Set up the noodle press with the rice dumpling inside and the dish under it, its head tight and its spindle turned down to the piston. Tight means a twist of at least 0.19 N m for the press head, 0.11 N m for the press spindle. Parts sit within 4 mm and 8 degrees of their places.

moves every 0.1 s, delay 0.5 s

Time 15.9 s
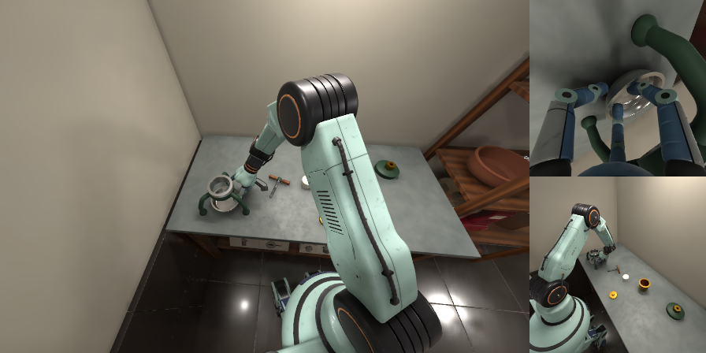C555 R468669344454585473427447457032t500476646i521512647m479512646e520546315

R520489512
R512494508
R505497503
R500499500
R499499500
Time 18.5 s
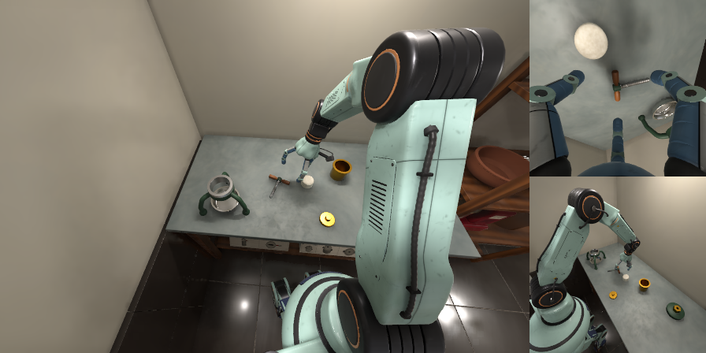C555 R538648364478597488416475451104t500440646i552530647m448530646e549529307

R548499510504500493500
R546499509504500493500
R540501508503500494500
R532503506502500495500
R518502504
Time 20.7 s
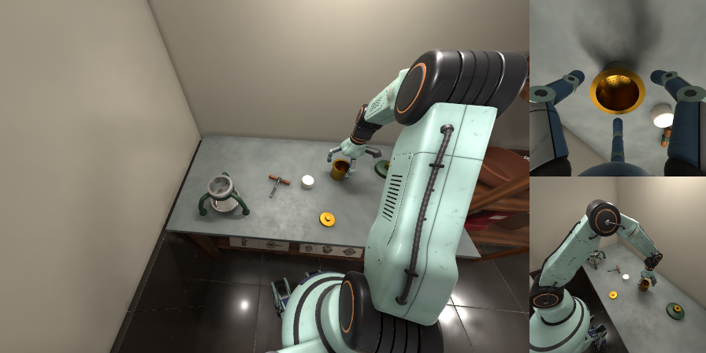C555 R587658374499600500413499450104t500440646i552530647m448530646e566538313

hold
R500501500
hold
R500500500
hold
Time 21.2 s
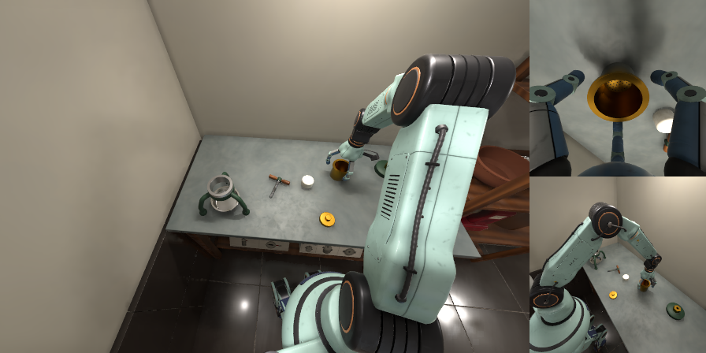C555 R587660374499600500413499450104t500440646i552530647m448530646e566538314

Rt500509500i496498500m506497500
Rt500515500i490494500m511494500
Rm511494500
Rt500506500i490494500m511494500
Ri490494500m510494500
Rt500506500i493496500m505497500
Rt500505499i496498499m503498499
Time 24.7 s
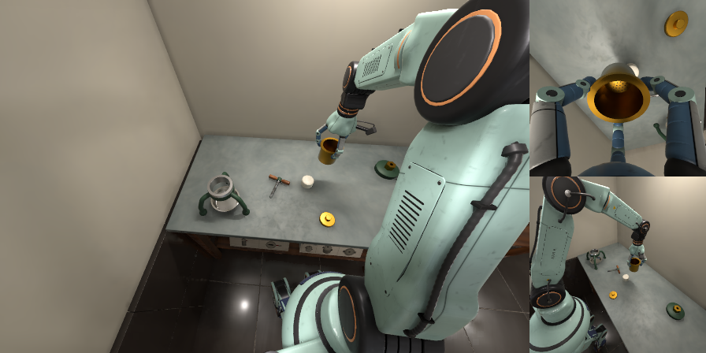C555 R556620366500600500413500450067t500458646i536521646m465521646e549516288

R448499485
R449499485
R449500486
R448500485
R448499485
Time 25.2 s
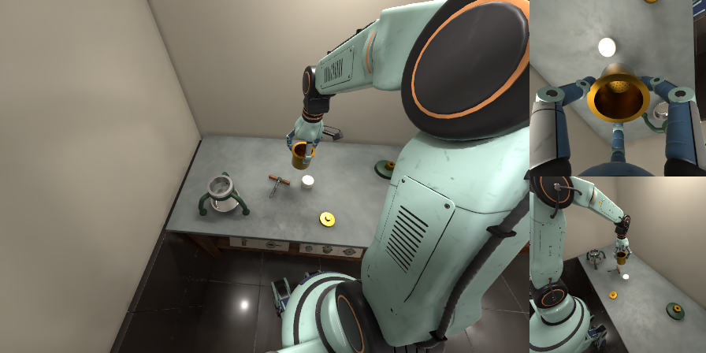C555 R528619358501600500413501450067t500458646i536521646m465521646e542515283

R448497485
R449497486
R449497486
R449498486
R449500487
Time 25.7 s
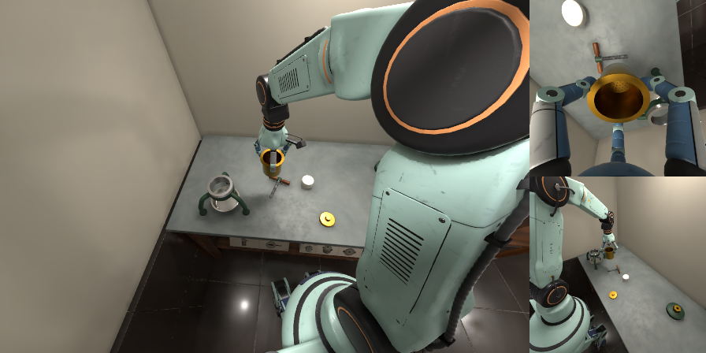C555 R500620350501600500413501450067t500458646i536521646m465521646e534515282

R453503488
R463507491
R474510493
R486507496
R495502499
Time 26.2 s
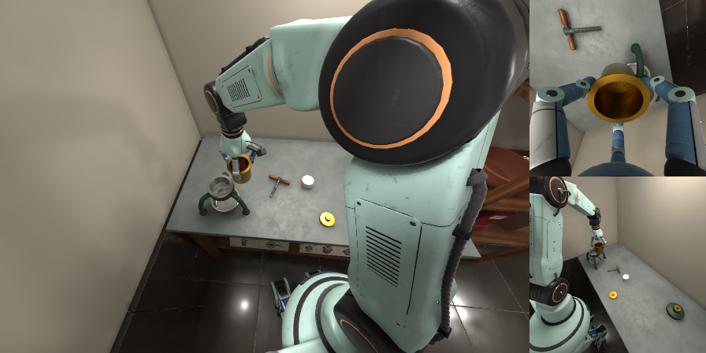C555 R472620342501600500413501450067t500458646i536521646m465521646e522519284

hold
hold
R500499500t500510498i486494497m514492497
hold
hold
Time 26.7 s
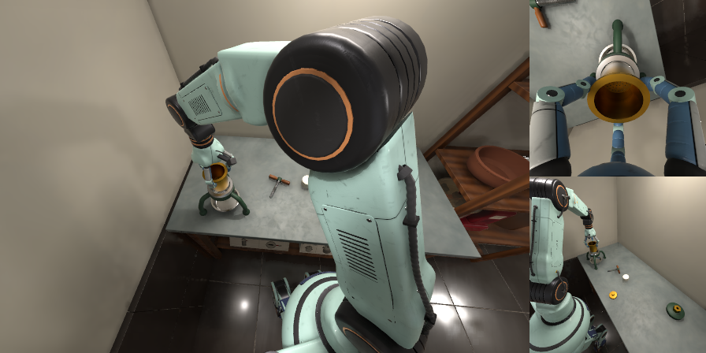C555 R457624338501600500413500450067t500458646i536521646m465521646e515523286

hold
R501502501
R501507501
R500512501
R500514500
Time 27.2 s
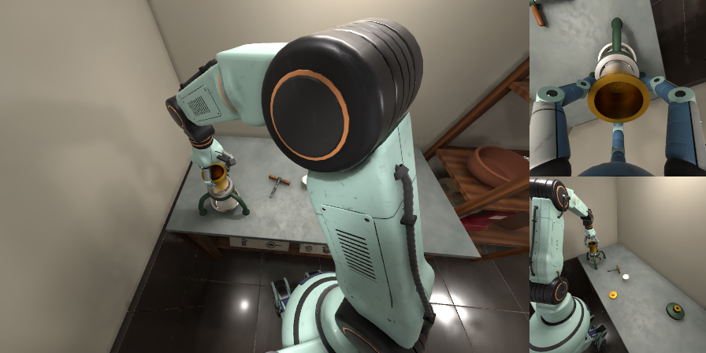C555 R457624339500600500413500450067t500459646i535522646m465522646e515524286

R500519500
R501522500
R501520499
R500515499
R500507500
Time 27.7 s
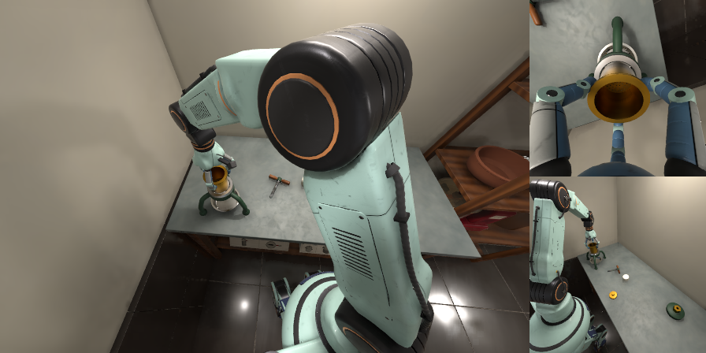C555 R457629339500600500413500450067t500459646i535522646m465522646e514525288

R500501500i487493497m515493496
hold
hold
R500501500t500505499i493496499m507496499
Rt500500501i499500500m500500501
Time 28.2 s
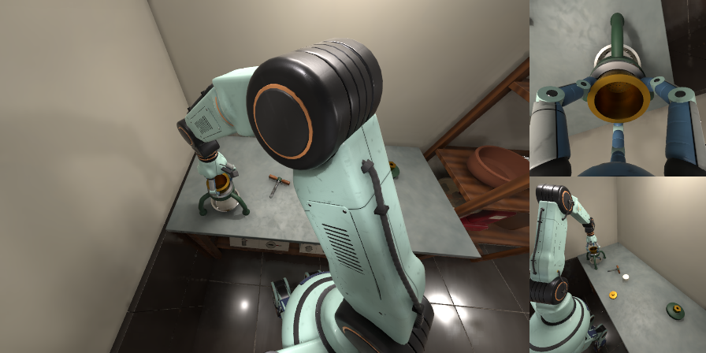C555 R457639339500600500413500450067t500459646i535522646m465522646e511528290

Rt500498500i502501500m498501500
Rt500497500i503502500m496502500
Rt500491499i509505500m490505500
Rt500484499i516508500m483508500
Rt500485499i517509500m483508500
Rt500493500i509504500m492504500
Rt500501501i501500500m499500500
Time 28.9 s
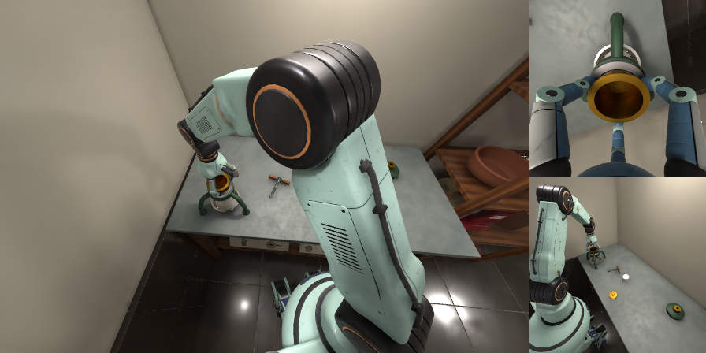C555 R457639339500600500413500450071t500456647i537523646m464522646e511528291

Ri497498500m503498500
R500497500
R500491500t500501500
R500486500
R500483500
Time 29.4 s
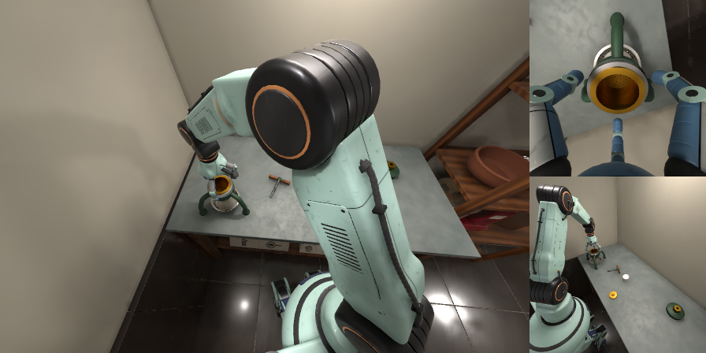C555 R457639339500600500413500450106t500439646i553531646m447531647e511528291

R500484500
R500490500
hold
R500499501
R500499501
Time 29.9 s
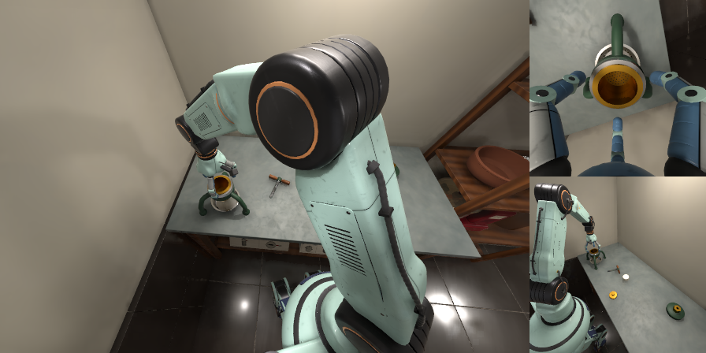C555 R457634339500600500413500450101t500442647i551529646m449529646e512526289

hold
hold
hold
R508500502t500510500i490494500m510495500
R517500504
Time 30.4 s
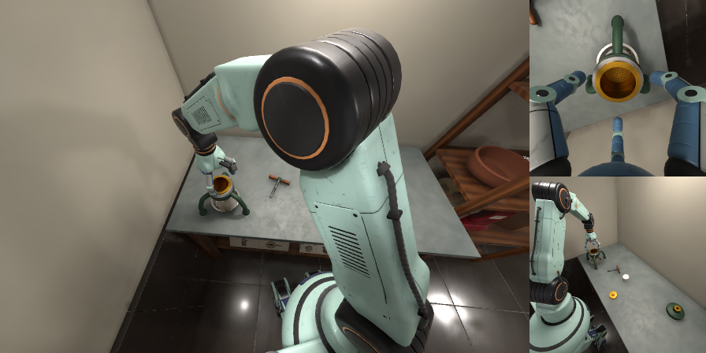C555 R457631339500600500413500450101t500442647i551529646m449529646e513526288

R529503507t500509500i496497500m505498500
R540506510t500494500i499499500m501499500
R547508512t500500499i492496500m508495500
R551510511t500503500i498499500m502498500
R552510511t500506500i495497500m505497500
R550508511t500502500i502501500m498501500
R549508512
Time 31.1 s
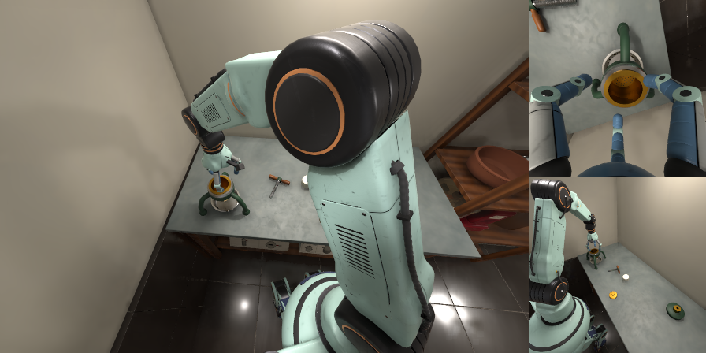C555 R466632341500600500413500450082t500452647i543525646m457525646e519523288

R548509512
R551510512
R552509513
R553508513
R552509513
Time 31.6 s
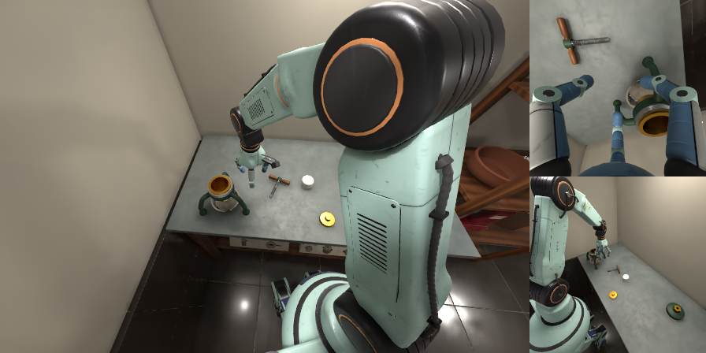C555 R493637348499600500413499450075t500453647i539523647m461522647e530520290

R550510513
R548512513
R544515512
R541520510
R530523507
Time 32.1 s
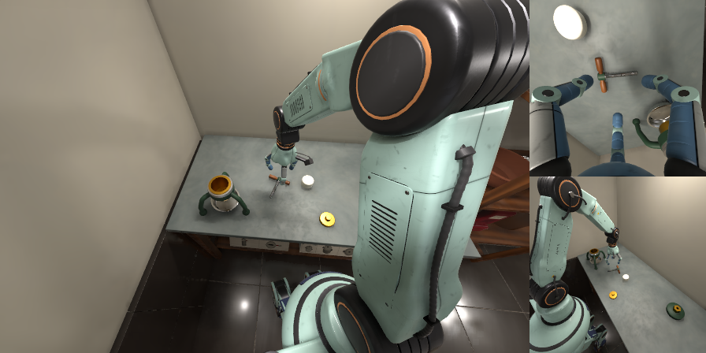C555 R521642355499600500413499450078t500453646i540523646m460523647e539521293

R519523505
R508515503
R501506501
R500502499
hold
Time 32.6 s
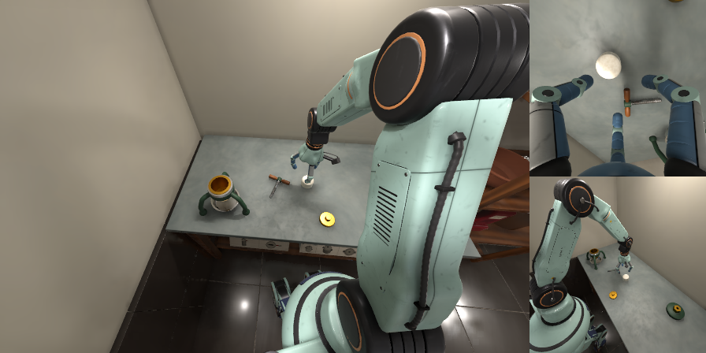C555 R545650361499600500413499450078t500453646i540523646m460523647e547526302

R500501500
hold
hold
hold
R499504500
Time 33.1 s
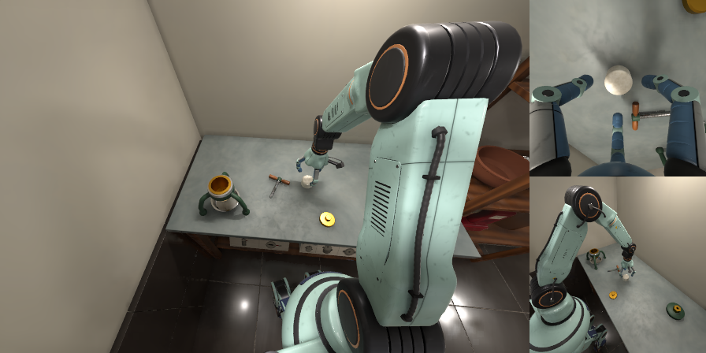C555 R549656362500600500413500450078t500453646i540523646m460523647e548528305

R499509500
R499516500
R498520501
R498520501
R498517501
R499510501
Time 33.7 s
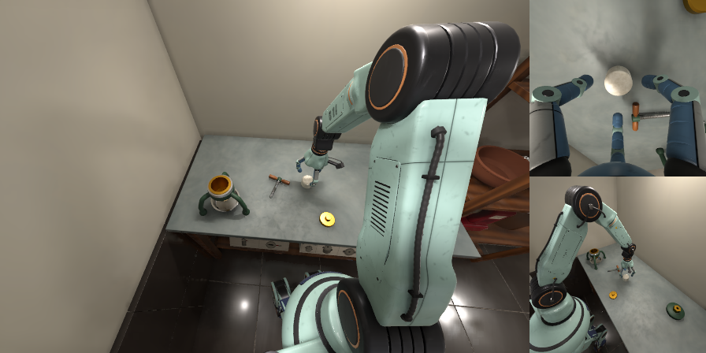C555 R548658362500600500413500450078t500453646i540523646m460523647e547529306

R500505500
hold
R501501499
hold
hold
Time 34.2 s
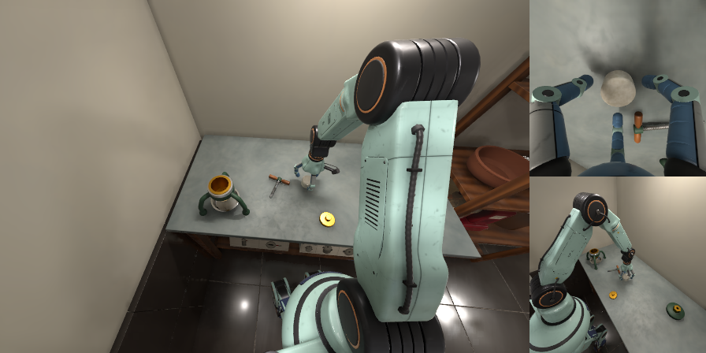C555 R548667362500600500413500450078t500453646i540523646m460523647e547534311

R500500499
hold
hold
hold
Rt500512500i490494500m510494500
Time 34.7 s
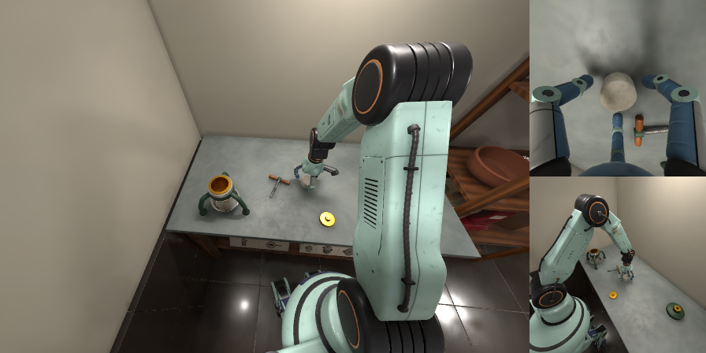C555 R548668362500600500413500450078t500453646i540523646m460523647e547534312

hold
Rt500512500i490494500m510494500
Rt500502500i498499500m503499500
Rt500505499i493496498m507496498
Rt500509498i489494497m511494497
R500495500t500510497i488493496m511493496
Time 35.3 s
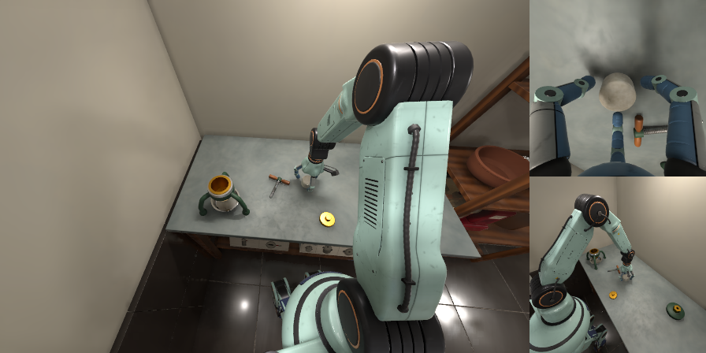C555 R548668362500600500413500450062t500461647i534520647m466519647e547534311

R499487500i490494497
R497473499t500508498m509495497
R494458497
R491454497
R491463496
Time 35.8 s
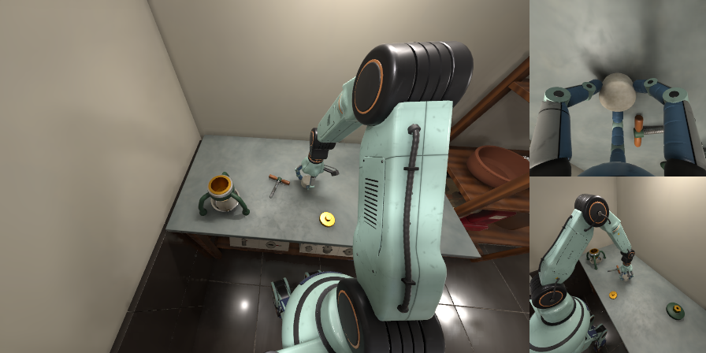C555 R548667362500600500413500450049t500467646i528517646m473516646e547534311

R493476498
R497490499
hold
hold
hold
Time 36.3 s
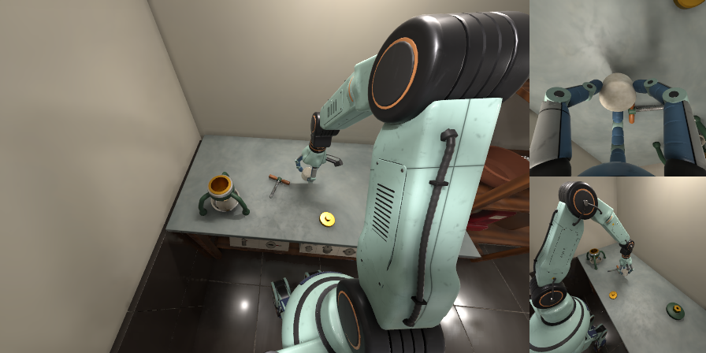C555 R544648361500600501413500450049t500467646i528517646m473516646e546524299

R497490500
R491479499
R478472496
R464470493
R455475490
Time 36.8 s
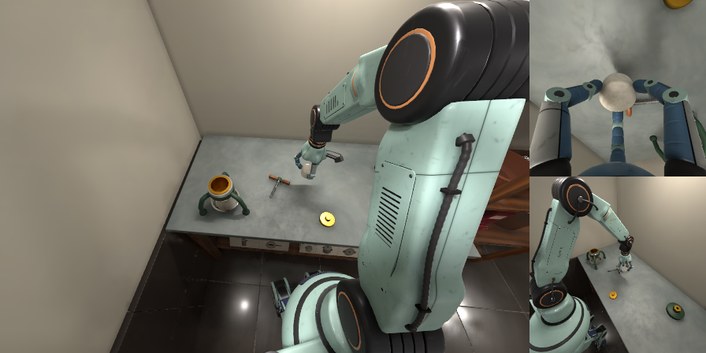C555 R544646360500600500413500450049t500467646i528517646m473516646e546522298

R450484489
R448492488
R445496487
R445498486i491493497
R444499485
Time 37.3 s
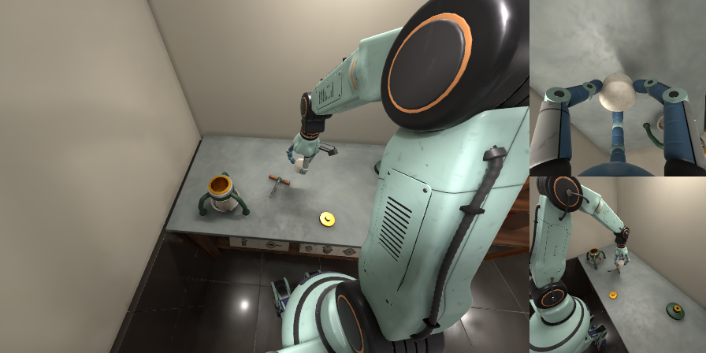C555 R529632357500600501413501450049t500467646i528517646m473516646e542517289

R446499485
R446498486
R446498486
R447499486
R448500487
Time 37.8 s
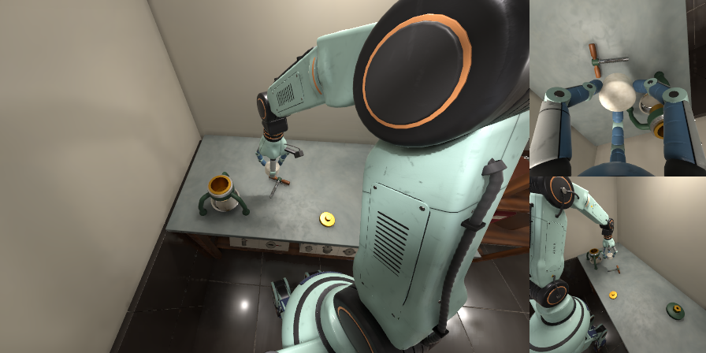C555 R500630350501600500413501450049t500467646i529516646m473516646e533518286

R450501488
R458502491
R468502493
R483501496
R495501498
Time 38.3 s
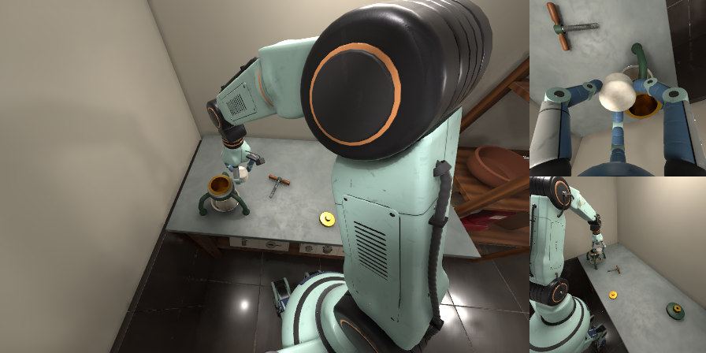C555 R471629342501600500413501450049t500467646i529516646m473516646e521521287

R500501499
R500502499
hold
R501501500
hold
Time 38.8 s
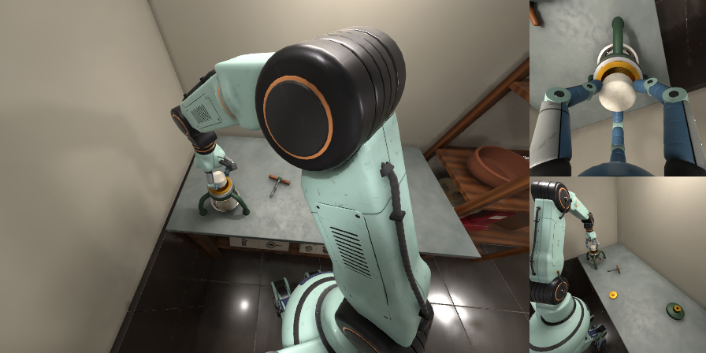C555 R457630339500600500413500450049t500467646i529516646m473516646e513525288

Ri490494497m508494498
hold
hold
R499503501
R498506501
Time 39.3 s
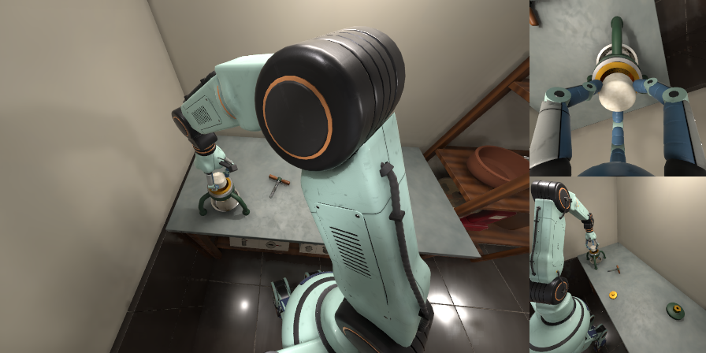C555 R457631339500600500413500450049t500467646i529516646m473516646e513525288

R498509501
R499511500
R500512499
R500510500
R500505500
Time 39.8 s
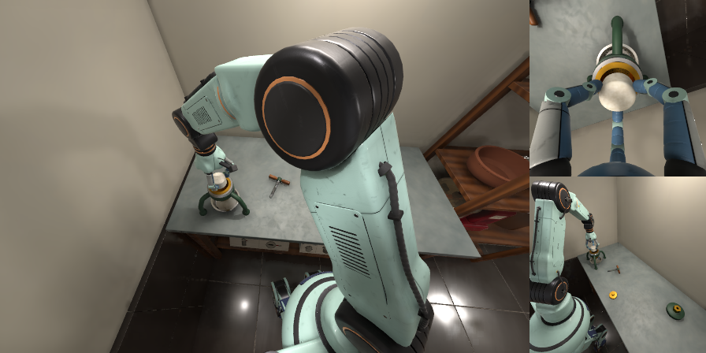C555 R457632339500600500413500450049t500467646i528516646m473516646e513526289

hold
R500500500
hold
Rt500506498i493495498m506496498
Rt500502499i498498499m502499499
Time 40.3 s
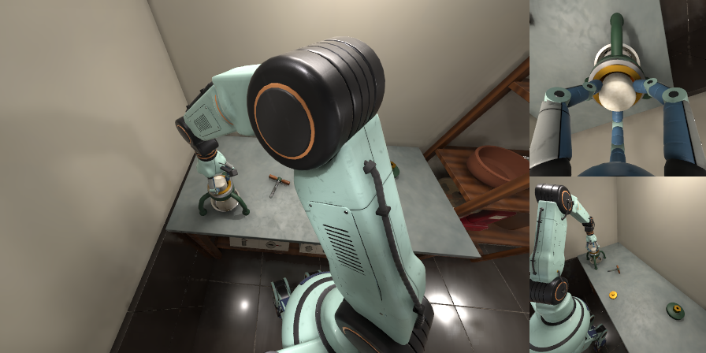C555 R457637339500600500413500450049t500467646i528516646m473516646e511528290

Rt500499500i501501500m499501500
Rt500497500i503502500m497502500
Rt500495500i504502500m496502500
Rt500484500i514508500m485509500
Rt500478500i519511500m480512500
Rt500483500
Ri509505500m491505500
hold
